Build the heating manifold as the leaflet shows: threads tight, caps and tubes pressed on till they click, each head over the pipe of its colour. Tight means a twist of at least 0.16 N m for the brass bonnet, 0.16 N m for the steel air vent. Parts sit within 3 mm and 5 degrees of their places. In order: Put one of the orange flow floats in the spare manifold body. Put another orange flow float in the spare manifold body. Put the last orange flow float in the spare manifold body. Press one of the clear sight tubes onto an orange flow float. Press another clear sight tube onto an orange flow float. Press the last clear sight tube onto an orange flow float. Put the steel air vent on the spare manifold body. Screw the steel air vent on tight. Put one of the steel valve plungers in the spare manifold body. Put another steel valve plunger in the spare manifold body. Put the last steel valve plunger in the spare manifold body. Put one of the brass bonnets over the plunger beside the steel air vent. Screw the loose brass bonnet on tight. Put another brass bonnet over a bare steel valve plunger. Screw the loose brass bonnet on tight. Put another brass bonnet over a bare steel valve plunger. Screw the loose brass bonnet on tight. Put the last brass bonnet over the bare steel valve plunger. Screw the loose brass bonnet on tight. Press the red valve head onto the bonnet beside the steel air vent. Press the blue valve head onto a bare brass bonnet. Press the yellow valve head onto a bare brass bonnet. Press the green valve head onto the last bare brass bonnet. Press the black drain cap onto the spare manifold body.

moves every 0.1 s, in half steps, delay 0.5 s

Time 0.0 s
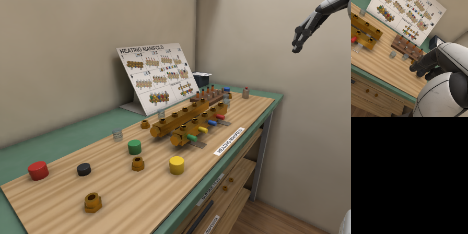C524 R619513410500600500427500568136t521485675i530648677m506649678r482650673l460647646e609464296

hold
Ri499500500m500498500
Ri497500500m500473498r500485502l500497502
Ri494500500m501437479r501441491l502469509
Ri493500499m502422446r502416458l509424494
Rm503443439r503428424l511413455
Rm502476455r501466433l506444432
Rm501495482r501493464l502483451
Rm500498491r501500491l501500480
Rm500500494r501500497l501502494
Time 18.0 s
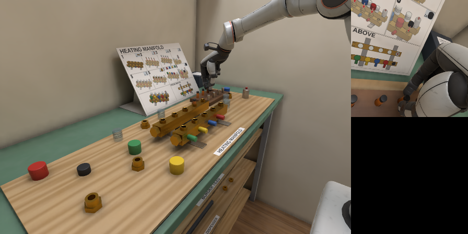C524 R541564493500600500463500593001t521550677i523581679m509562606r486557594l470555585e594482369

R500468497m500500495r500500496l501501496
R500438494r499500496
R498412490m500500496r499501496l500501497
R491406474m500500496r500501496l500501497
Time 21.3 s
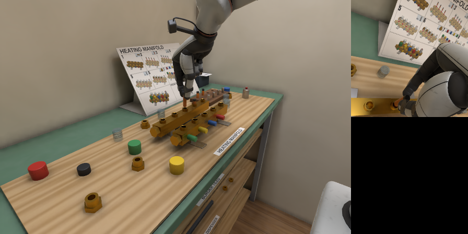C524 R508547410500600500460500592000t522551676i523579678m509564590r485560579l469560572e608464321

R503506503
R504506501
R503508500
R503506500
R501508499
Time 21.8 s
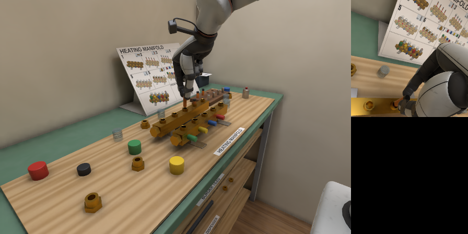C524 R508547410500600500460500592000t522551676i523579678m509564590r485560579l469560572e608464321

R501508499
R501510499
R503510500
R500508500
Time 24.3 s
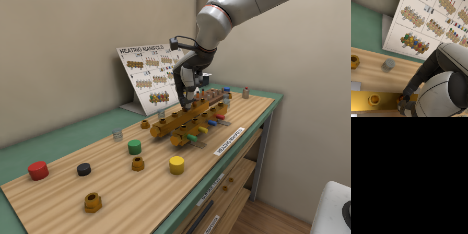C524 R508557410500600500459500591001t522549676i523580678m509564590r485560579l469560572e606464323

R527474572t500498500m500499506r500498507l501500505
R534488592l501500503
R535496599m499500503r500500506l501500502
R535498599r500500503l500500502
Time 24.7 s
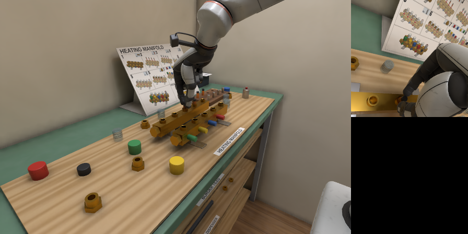C524 R508554410500600500459500591006t521546676i523583678m509564590r485560580l469559573e607464322

R534498597m499500503r500500503l500500502
R537498597503498500500m500500503r500500502l500500502
R538500596m500500503r500500502
R538498596m500500503l501499502
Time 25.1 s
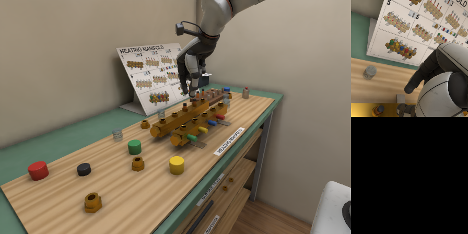C524 R513548423500600500459500591011t521543676i522589678m510562599r486557589l469557580e605464326

R540498597
R537502594
R534506592m500501501
R529514588
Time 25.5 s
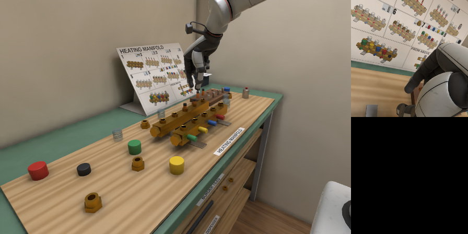C524 R520548445501600499458501591011t521543676i522590678m509561602r486557593l469557582e599467336

R527520578
R519522551
R510518525
R503510508
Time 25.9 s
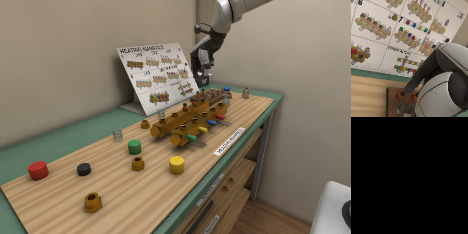C524 R528549466501600499457501590011t521543676i522590678m509561605r486557594l470556584e596471349

hold
R500498497501498501500
hold
hold
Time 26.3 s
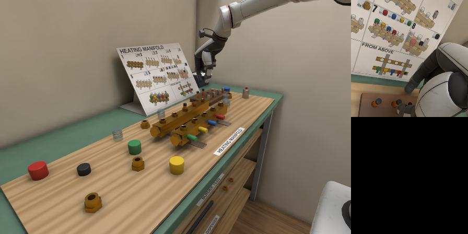C524 R533553482500600499457501590012t521543676i522590678m509562606r486557594l470556584e594477361

hold
hold
R500498497
R498498496
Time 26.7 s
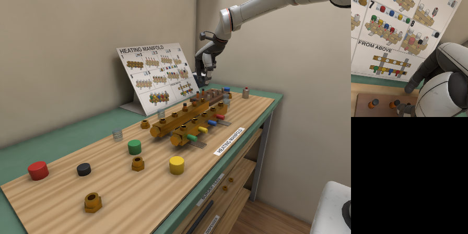C524 R534554484500600500457500590012t521543676i522590678m509562606r486557594l470556584e594478362

hold
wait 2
R503516500
R504534498
R503544497
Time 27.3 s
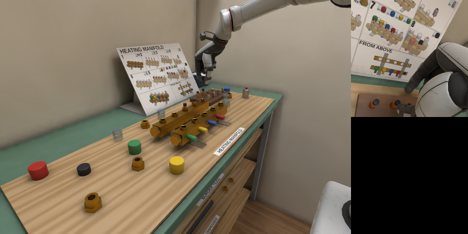C524 R534554483500600500457500590012t521543676i522590678m509562606r486557594l470556584e594478362

R501536499
R501524499
R501512499
hold
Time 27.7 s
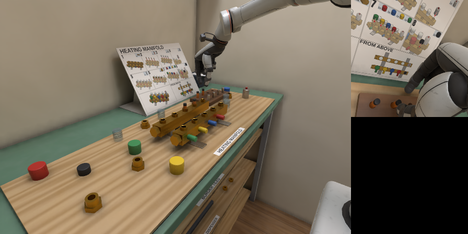C524 R534557483500600500457500590012t521543676i522590678m509562606r486557594l470556584e594478362

hold
hold
Rt500505500i500495500
hold
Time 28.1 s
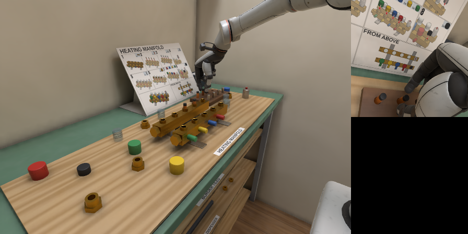C524 R534564483500600500457500590012t521543676i522590678m509562606r486557594l470556584e593479363

Ri500495500
Rt500504500i501495500
Rt500504500i501495500
Rt500504500i501495500
Rt500504500i500494500
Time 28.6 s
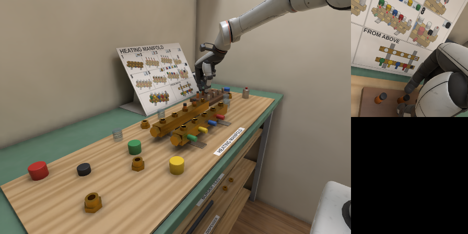C524 R534564483500600500457500590008t521545676i522587678m509562606r486557594l470556584e593479363

Rt500503499i500496499m500500499
Rt500508497i501491496m500500496r500501496l500500497
Rt501514495i502486494m500499495r500500496l501501496
R500488497t501515495m500500495r500500496
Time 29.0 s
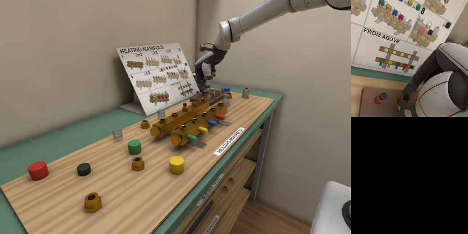C524 R534564483500600500457500590001t522550677i523582679m509562606r486557594l470556584e593479363

R500468497i502486495m500500495r500500496l501501496
R498438496t502514496m500500496r500500496
R497412492m500500496r500501496l501501497
R490406475m500500496r500501496l500501497
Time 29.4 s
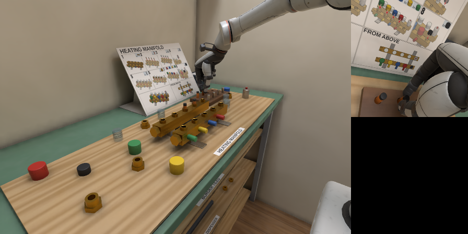C524 R534564483500600500457500590000t521551676i523579678m509562603r486557592l470556583e593479363

R480418447
R469444421499498499500m500500496r499501496l500501497
R462472404499496499500m500500496r499501496l500501497
R459492396
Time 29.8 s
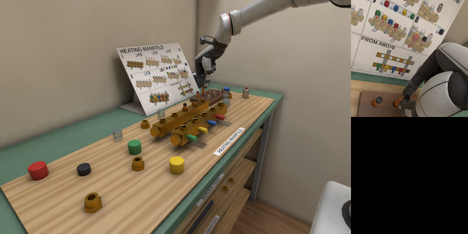C524 R533555483500600500457500590000t521551676i523579678m509562598r486557587l470557578e594478362

R460500395499498499500m500501497r500502498l500501498
R463504397499496499500
R463504400
R460502400497498500500
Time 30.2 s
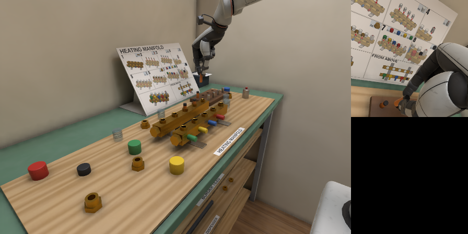C524 R528540470500600500456499590000t521551676i523579678m509563593r486558583l470558575e595473353

R460500400497496500500
R460500397
R462498399
R460500397497496500500
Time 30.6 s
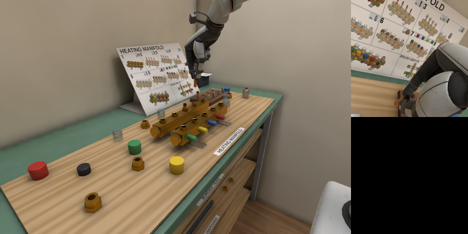C524 R520541448500600501454499589000t521551676i523579678m509564590r486560580l469560572e599467338

R457500395
R460506400
R465514410499498499500
R475524435497496500500
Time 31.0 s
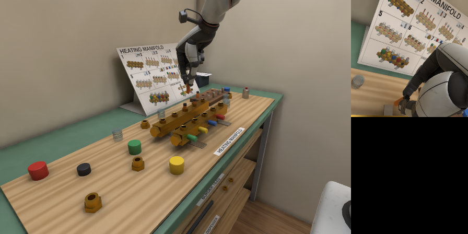C524 R511541426500600501453499588000t521551676i523579678m509564590r486560580l469560572e603465328

R487528464
R496522486
hold
hold
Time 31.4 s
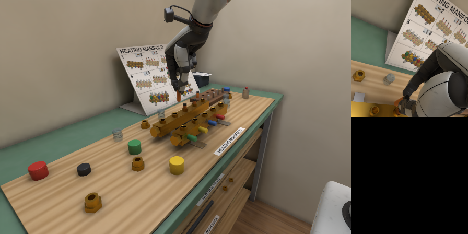C524 R502541405500600501452499588000t521551676i523579678m509564590r486560580l469560572e607464321

R501500501
R501500501
R503500503
R502502504
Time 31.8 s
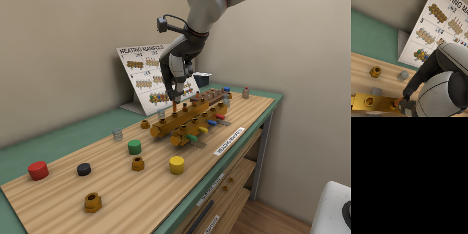C524 R499546397500600500450500587000t521551676i523579678m509564590r486560580l469560572e608464320

R502506504
R503508503
R503508500
R503508500t503514496i502487496m500500499r499501499
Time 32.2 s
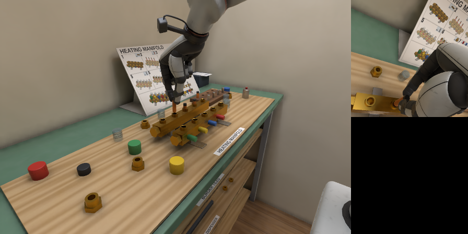C524 R499547398500600500450500587000t521551676i523579678m509564590r486560580l469560572e608464321

R501508501
R500508500
R501508499
R501508499
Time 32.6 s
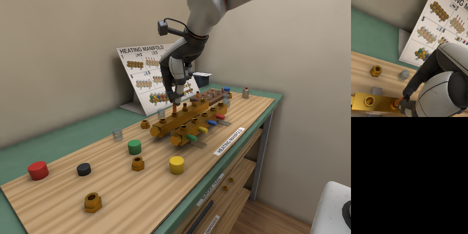C524 R499548398500600500450500587000t521551676i523579678m509564590r486560580l469560572e607464321

R501508499
R501508499
R503508500
R501508501
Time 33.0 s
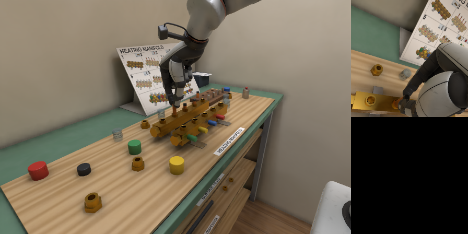C524 R499550398500600500450500587000t522552676i523580678m509564589r485561579l469560572e607464321

R501508501
R501508499
R501508499
R501510499
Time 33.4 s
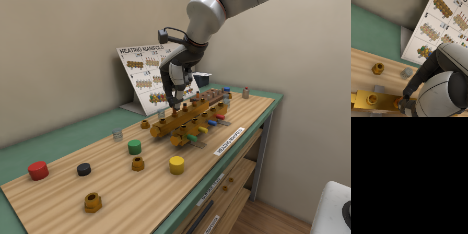C524 R499552398500600500450500587000t522552676i523580678m509564589r485561579l469560572e607464321

R503510500
R503508500
R501504501
R501502501
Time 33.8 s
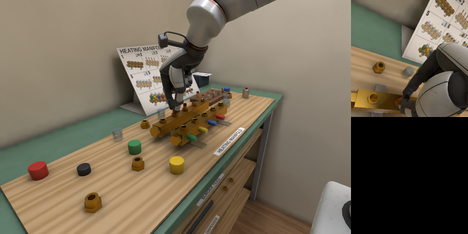C524 R499554398500600500450500587000t522552676i523580678m509564589r485561579l469560572e606464322

hold
hold
R503500500t501508498i501492498
R503496500500498500500t500501500i500499500
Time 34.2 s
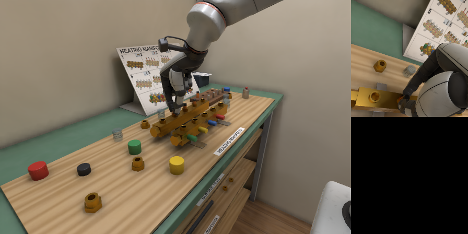C524 R499556398500600500450500587000t522552676i523580678m509564589r485561579l469560572e606464322

Rt500499500i500501500
R503496500t500499500i500501500
R501492499t500498499i500502499
R501486499t500498500i499503500
R502474504t500493500i499509499m500500503r500499502l500499502
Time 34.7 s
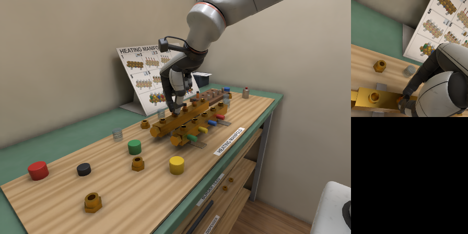C524 R499556398500600500450500587000t522552676i523580678m509564589r485561579l469560572e606464322

R507464517t500497500i499505500m500496506r501495505l501496504
R518468549t500495500i499506500m500498510r500497509l500498506
R530480580500498500500t500499500m500499505r500499505l502497505
R537490597i500501500m500500504r500500503l501499507
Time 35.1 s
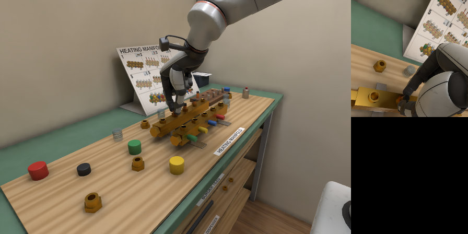C524 R499556398500600500449500586002t521549676i523581679m509564589r485561579l469560572e606464322

R538496598500498500500m499500503r500500503l501499506
R537496594
R537496597503498500500m500500503r500500503
R538496598m500500503r500500503l501500501
